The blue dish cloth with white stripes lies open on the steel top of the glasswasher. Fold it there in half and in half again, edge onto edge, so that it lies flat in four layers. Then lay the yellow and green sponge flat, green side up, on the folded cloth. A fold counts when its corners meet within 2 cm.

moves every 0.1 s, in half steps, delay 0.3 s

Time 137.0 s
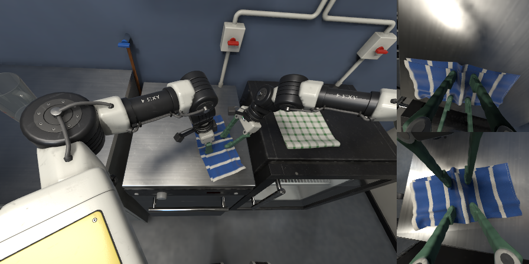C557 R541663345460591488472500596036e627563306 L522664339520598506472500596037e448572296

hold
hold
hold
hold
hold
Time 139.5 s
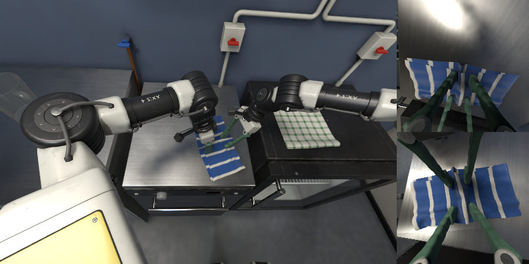C557 R541663345460591488471500596033e627563306 L522664339520598506472500596033e448572296

hold
hold
hold
hold
hold
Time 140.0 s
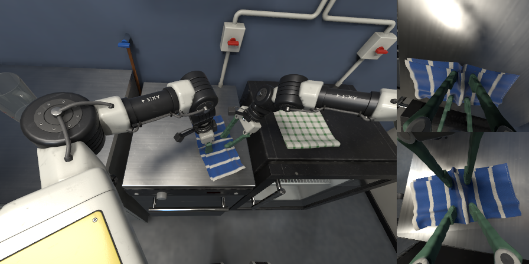C557 R541663345460591488471500596033e627563306 L522664339520598506472500596033e448572296

hold
hold
hold
hold
hold
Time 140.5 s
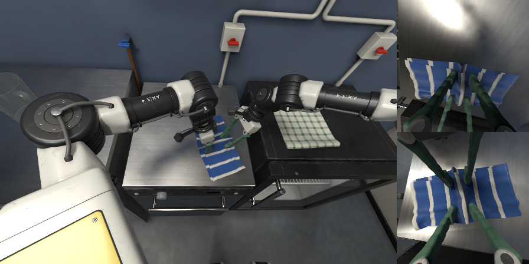C557 R541663345460591488471500596033e627563306 L522664339520598506472500596033e448572296

hold
hold
hold
hold
hold
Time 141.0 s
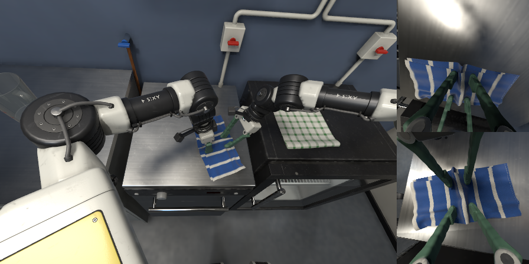C557 R541663345460591488471500596033e627563306 L522664339520598506472500596033e448572296

hold
hold
hold
hold
hold
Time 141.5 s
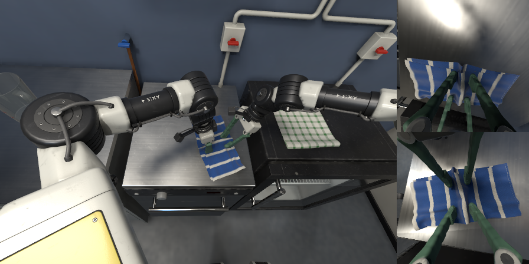C557 R541663345460591488471500596033e627563306 L522664339520598506472500596033e448572296

hold
hold
hold
hold
hold
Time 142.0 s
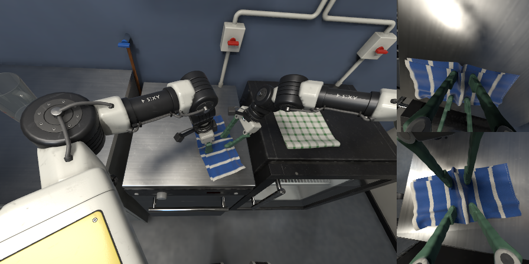C557 R541663345460591488471500596033e627563306 L522664339520598506472500596033e448572296

hold
hold
hold
hold
hold
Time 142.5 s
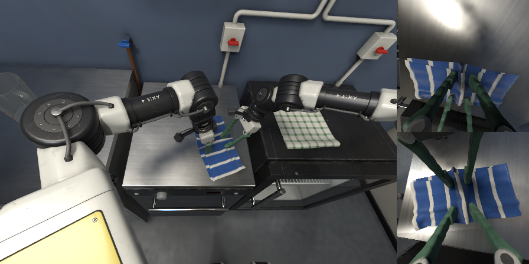C557 R541663345460591488471500596033e627563306 L522664339520598506472500596033e448572296

hold
hold
hold
hold
hold
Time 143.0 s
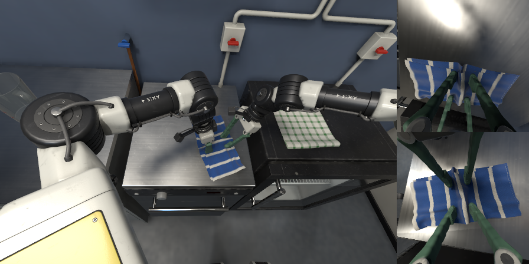C557 R541663345460591488471500596033e627563306 L522664339520598506472500596033e448572296

hold
hold
hold
hold
R502508500500500500496 L500504500500500500496
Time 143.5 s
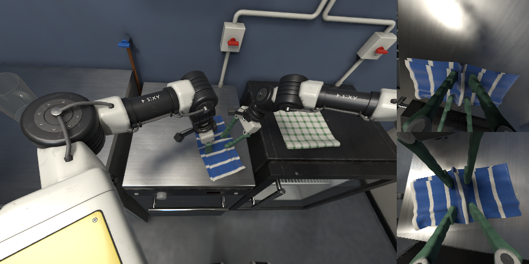C557 R541663345460591488471500596033e627563306 L522664339520598506472500596033e448572296

hold
L498504502
hold
R500508502
hold
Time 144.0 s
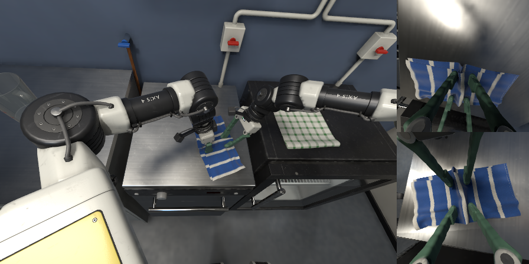C557 R541663345460591488471500596029e627563306 L522664339520598506472500596029e448572296

hold
hold
hold
hold
hold
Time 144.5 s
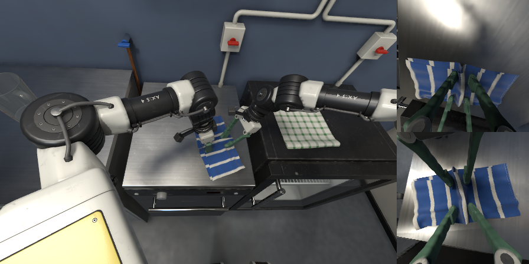C557 R541663345460591488471500596028e627563306 L522664339520598506472500596029e448572296

hold
hold
hold
hold
hold
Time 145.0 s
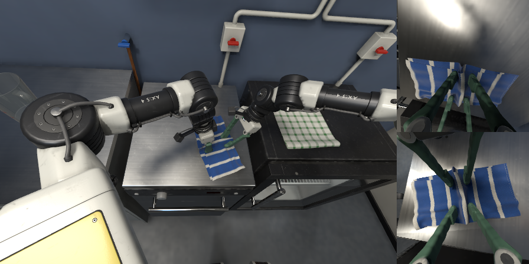C557 R541663345460591488471500596028e627563306 L522664339520598506472500596029e448572296

hold
hold
hold
hold
hold
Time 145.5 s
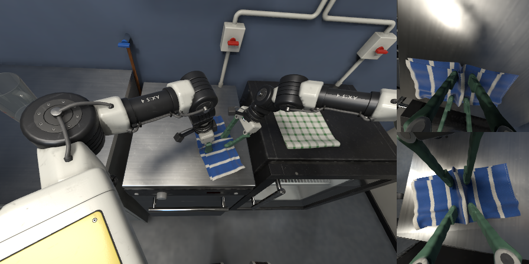C557 R541663345460591488471500596028e627563306 L522664339520598506472500596029e448572296

hold
hold
hold
hold
hold
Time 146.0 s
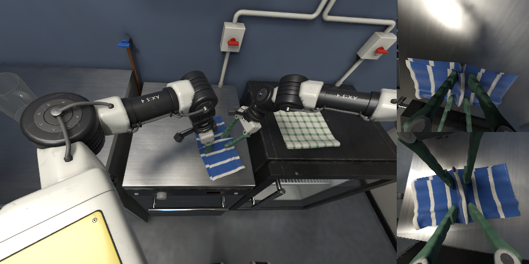C557 R541663345460591488471500596028e627563306 L522664339520598506472500596029e448572296

hold
hold
hold
hold
hold
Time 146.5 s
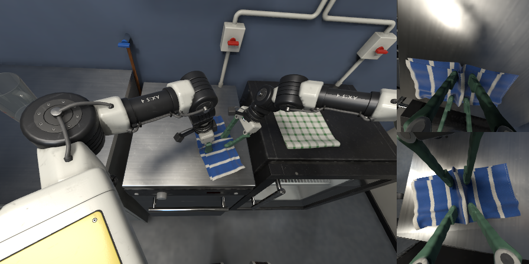C557 R541663345460591488471500596028e627563306 L522664339520598506472500596029e448572296

hold
hold
hold
hold
hold
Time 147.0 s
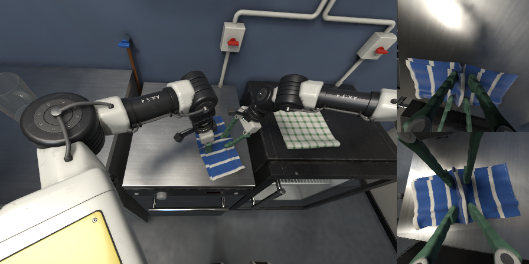C557 R541663345460591488471500596028e627563306 L522664339520598506472500596029e448572296

hold
hold
hold
hold
hold
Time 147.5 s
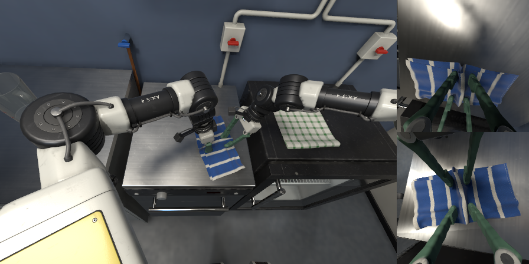C557 R541663345460591488471500596028e627563306 L522664339520598506472500596029e448572296

hold
hold
hold
hold
hold
